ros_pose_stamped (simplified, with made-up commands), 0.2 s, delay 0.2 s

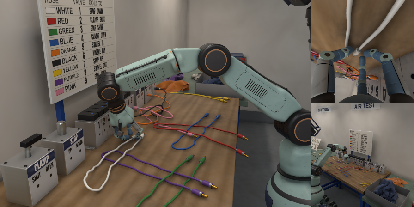R 564 71 18, -8 -48 -87, 98 -22 4, 22, tips 0 -34 146, 12 6 145, -8 5 146. Base. Camera 179 999 461, 28 -91 -30, -96 -29 -1
pose: {position: {x: 0.5644, y: 0.0714, z: 0.0176}, orientation: {x: 0.758, y: 0.601, z: -0.185, w: 0.171}}
gripper: {position: 0.0219}
thumb: {thumb_x: 0.0000, thumb_y: -0.0339, thumb_z: 0.1464}
index: {index_x: 0.0120, index_y: 0.0057, index_z: 0.1451}
middle: {middle_x: -0.0083, middle_y: 0.0050, middle_z: 0.1462}
base: {forward: 0.0000, left: 0.0000, turn_left: 0.000}

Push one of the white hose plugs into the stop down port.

pose: {position: {x: 0.5646, y: 0.0688, z: 0.0151}, orientation: {x: 0.759, y: 0.602, z: -0.184, w: 0.167}}
gripper: {position: 0.0187}
thumb: {thumb_x: 0.0000, thumb_y: -0.0340, thumb_z: 0.1463}
index: {index_x: 0.0074, index_y: 0.0032, index_z: 0.1470}
middle: {middle_x: -0.0081, middle_y: 0.0051, middle_z: 0.1461}
base: {forward: 0.0000, left: 0.0002, turn_left: 0.000}
